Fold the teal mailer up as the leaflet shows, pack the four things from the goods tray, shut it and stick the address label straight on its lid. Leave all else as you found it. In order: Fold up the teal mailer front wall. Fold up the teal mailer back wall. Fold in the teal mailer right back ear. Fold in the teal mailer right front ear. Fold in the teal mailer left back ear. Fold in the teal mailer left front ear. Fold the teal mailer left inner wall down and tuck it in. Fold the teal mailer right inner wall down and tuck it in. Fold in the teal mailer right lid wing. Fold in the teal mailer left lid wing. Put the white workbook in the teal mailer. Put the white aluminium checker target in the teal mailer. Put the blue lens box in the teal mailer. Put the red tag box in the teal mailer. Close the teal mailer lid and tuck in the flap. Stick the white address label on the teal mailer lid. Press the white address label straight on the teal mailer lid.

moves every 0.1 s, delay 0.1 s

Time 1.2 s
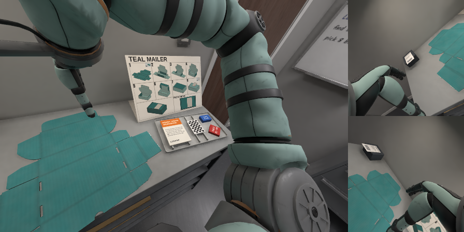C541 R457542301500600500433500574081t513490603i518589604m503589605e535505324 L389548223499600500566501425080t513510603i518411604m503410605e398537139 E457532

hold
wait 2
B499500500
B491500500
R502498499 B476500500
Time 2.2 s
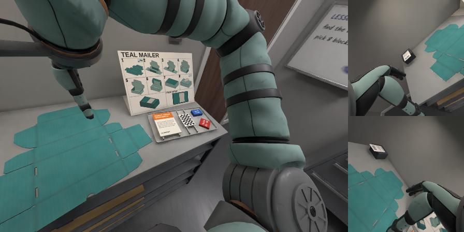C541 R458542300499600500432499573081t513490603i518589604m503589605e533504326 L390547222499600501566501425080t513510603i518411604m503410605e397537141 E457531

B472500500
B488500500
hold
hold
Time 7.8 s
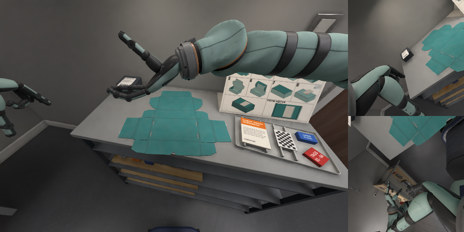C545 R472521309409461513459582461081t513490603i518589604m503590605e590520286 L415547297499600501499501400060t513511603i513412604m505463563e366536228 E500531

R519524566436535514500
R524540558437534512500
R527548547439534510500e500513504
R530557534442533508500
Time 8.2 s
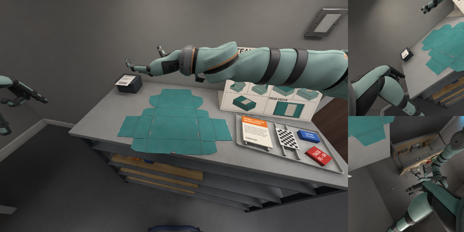C546 R480531340443496582419516444081t513490603i518589604m503590605e591525287 L415546297500600501499501400060t513511603i513412604m505463563e366535227 E500531

R530562520445530506500e501515504
R529561509448528505500e500514504
R527557499452527503500
R523550490457524501500e499509502
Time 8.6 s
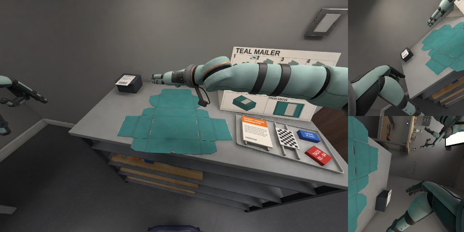C546 R494560351479564574403476492081t513490603i518589604m503590605e592531289 L415545296500600501499501400060t513511603i513412604m505463563e366535228 E500531

R520543483462521500500
R516535481467517500500e499509502
R513529481472514499500
R511522483477512499500e498508502
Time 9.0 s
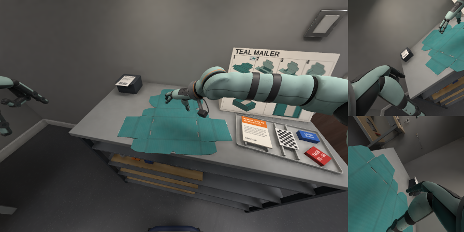C545 R503583344495595529408484537081t513490603i518589604m503590605e592536290 L415546297499600501499501400060t513511603i513412604m505463563e366535228 E500531

R508515486482509499500
R506509489488506499500
R503504493494503499500
R501500497
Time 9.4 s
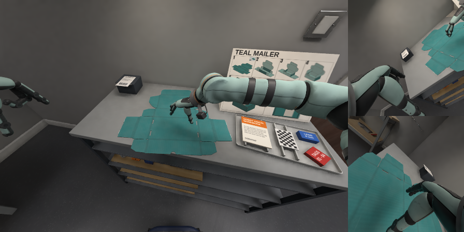C545 R507592337499600502415498552081t513490603i518589604m503590605e592538290 L415546297499600501499501400060t513511603i513412604m505463563e366535228 E500531

R501498499499500500500
R501498499
hold
hold
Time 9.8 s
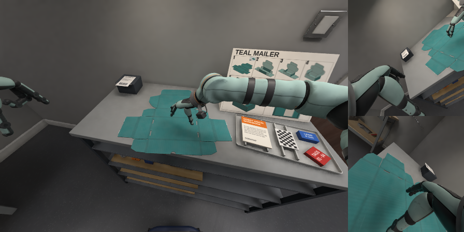C545 R507592336499600499415500553081t513490603i518589604m503590605e592538290 L415546297499600501499501400060t513511603i513412604m505463563e366535228 E500531

hold
R501498498
R502497498
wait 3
L507505501501502500500t500495501i500505501
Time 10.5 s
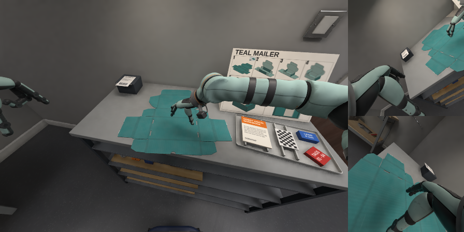C545 R507592336499600499415500553081t513490603i518589604m503590605e592538290 L415546297499600501499501400060t513511603i513412604m505463563e366535228 E500531

L513512504503505500500t500491500i500510496
L518517507504507500500t500489496i500512492
L522521509504507499500t500487489i500510488
L524523509504508499500t500488487i500508489
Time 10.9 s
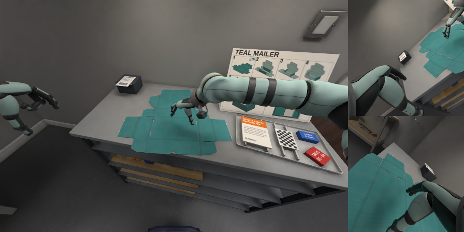C545 R507592336499600499415500553081t513490603i518589604m503590605e592538290 L420552299499600504493504400045t513502603i513424603m505463563e366535228 E500531

L524523509505509499500t500493491i500503494
L524523509505508499500t500496495i500503497
L523522509505508499500t500499500
L519517507504507499500t500493500i501508498m500500498
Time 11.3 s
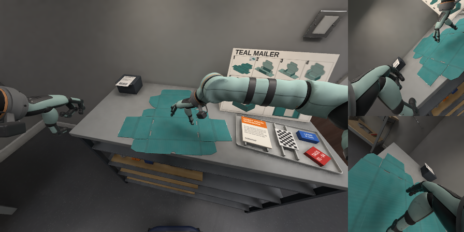C545 R507592336499600499415500553081t513490603i518589604m503590605e592538290 L430563305501599510481510402030t513490591i513431592m505463563e368528230 E500531

L513511504503505499500t500497499i500502499m500500499
L507506501t500500499i500499500
Lt500503499i499496501m500500501
L500498498
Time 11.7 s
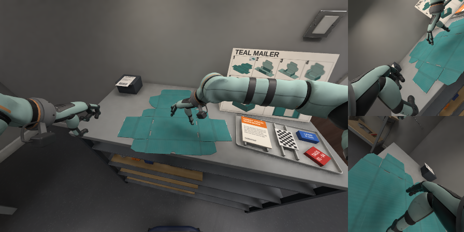C545 R507592336499600499415500553081t513490603i518589604m503590605e592537290 L436569307502599514474514404025t513487591i513435591m505463562e372518231 E500531

hold
hold
L498500499501500500500
L493504501502500499500
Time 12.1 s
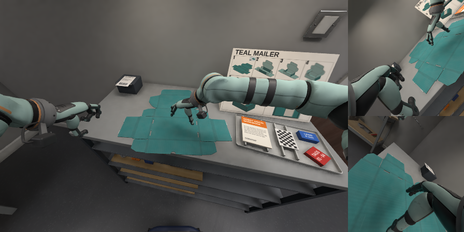C545 R507592336499600499415500553081t513490603i518589604m503590605e592538290 L436569307503599514474514404028t513489590i513432591m505463562e372519231 E500531

L489511503503500498500e489527498
L489520504503501497500e486540501
L496528505504504496500e486553506
Re499502501 L512534505504508496500e491561515
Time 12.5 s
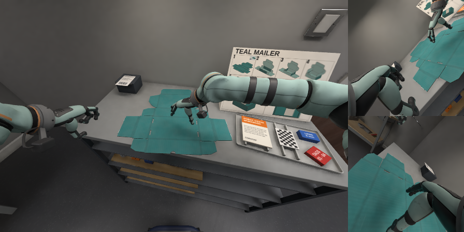C546 R507591336499600499415500553081t513490603i518589604m503590605e592537290 L432574309506598518474519405028t513489590i513432591m505463562e367531230 E500531

L532538502504512496500
L552536501506516496500
L566527496507519497500e520565541
L571519489507521498500e527552542
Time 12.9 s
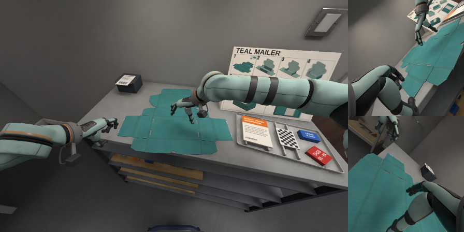C546 R508590336499600499415500553081t513490603i518589604m503590605e592537289 L445590311516596523459527413028t513489590i513432591m505463562e367559240 E500531

L567510485508520499500e529539538
L554505485507516499500e526527531
L535501488505511499500
L516499493
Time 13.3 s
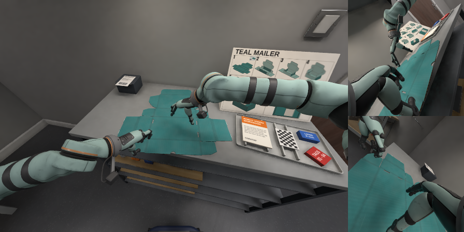C546 R507591336499600499415500553081t513490603i518589604m503590605e592537290 L473597306524593527437536431028t513489590i513432591m505463562e378578257 E500531

L504498497
hold
hold
hold
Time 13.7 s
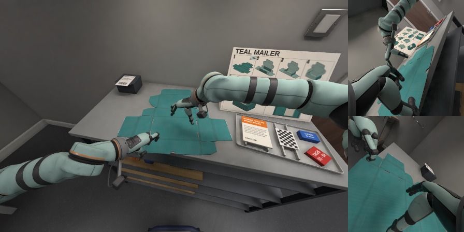C546 R507591336499600499415500553081t513490603i518589604m503590605e592537289 L478597305526592528435538435028t513489590i513432591m505463562e381580259 E500531

hold
hold
L501497498
hold
hold
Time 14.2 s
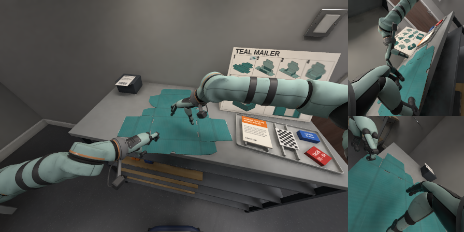C546 R507591336499600499415500553081t513490603i518589604m503590605e592537289 L478597305526592528435538435028t513489590i513432591m505463562e381580259 E500531

R500500498
R500507498
R500515498
R500518499
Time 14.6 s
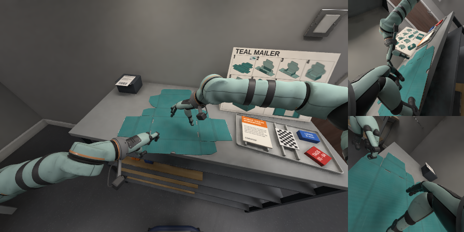C546 R507594336499600499415500553081t513490603i518589604m503590605e592538290 L478597305526592528435538435028t513489590i513432591m505463562e381580260 E500531

R500517499501500500500
R501509499
hold
hold
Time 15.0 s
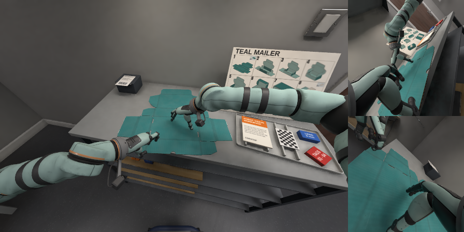C546 R507600336499600500415500553081t513490603i518589604m503590605e592542290 L478597304526592528435538435028t513489590i513432591m505463562e381580259 E500531

hold
R500499499
R500501499
R500502499
R500501499
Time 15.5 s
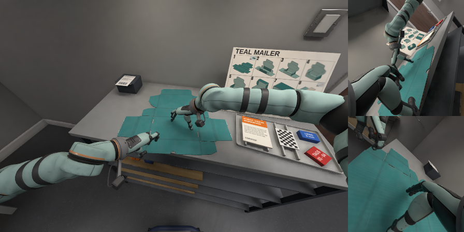C546 R507600336499600500415499553081t513490603i518589604m503590605e592542290 L478597305526592528435538435028t513489590i513432591m505463562e381580259 E500531

R501501498
R501501498
R500501499
R500501499
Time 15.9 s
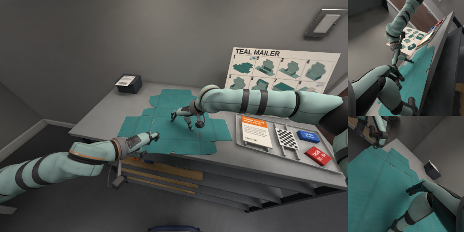C546 R507601336499600500415499553081t513490603i518589604m503590605e592543290 L478597305526592528435538435028t513489590i513432591m505463562e381580259 E500531

R500502499
R500502498
R501501498
R501501499
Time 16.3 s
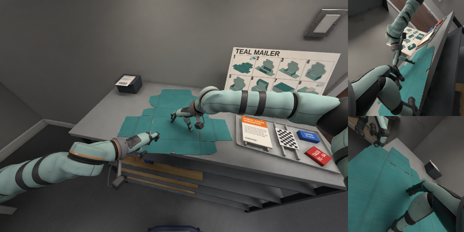C546 R507603335499600500415499553081t513490603i518589604m503590605e592544290 L478597305526592528435538435028t513489590i513432591m505463562e381580259 E500531

R500501500
R500501499
R500502499
R500499499
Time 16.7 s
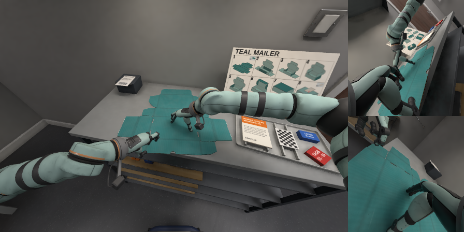C546 R507603336499600501415499553081t513490603i518589604m503589605e592545291 L478597305526592528435538435028t513489590i513432591m505463562e381580260 E500531

hold
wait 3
Rm500501500
R500499499499500499500
R500500499498500498500
